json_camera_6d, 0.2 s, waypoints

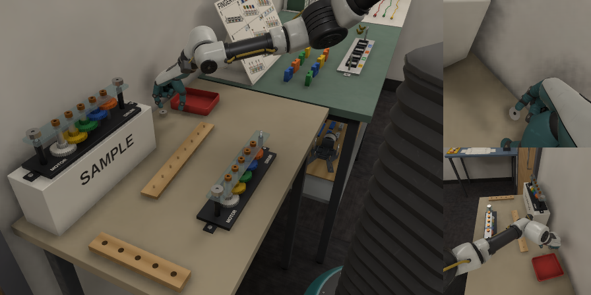R -153 -126 1124, 0 81 59, -97 -13 19, 30, tips 15 16 124, 15 78 125, 6 43 74, -10 41 66, -21 39 60. Base. Camera 608, 0 -81 -59
{"arm": {"position": [-0.153, -0.126, 1.124], "rotation": [-0.227, 0.576, -0.785, -0.974, -0.131, 0.186], "gripper": 0.030, "thumb": [0.015, 0.016, 0.124], "index": [0.015, 0.078, 0.125], "middle": [0.006, 0.043, 0.074], "ring": [-0.010, 0.041, 0.066], "little": [-0.021, 0.039, 0.060]}, "base": [0.000, 0.000, 0.000]}

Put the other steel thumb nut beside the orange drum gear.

{"arm": {"position": [-0.159, -0.124, 1.131], "rotation": [-0.228, 0.578, -0.784, -0.974, -0.135, 0.184], "gripper": 0.030, "thumb": [0.015, 0.016, 0.124], "index": [0.015, 0.078, 0.125], "middle": [0.006, 0.043, 0.075], "ring": [-0.010, 0.041, 0.066], "little": [-0.021, 0.039, 0.059]}, "base": [0.000, 0.000, 0.000]}
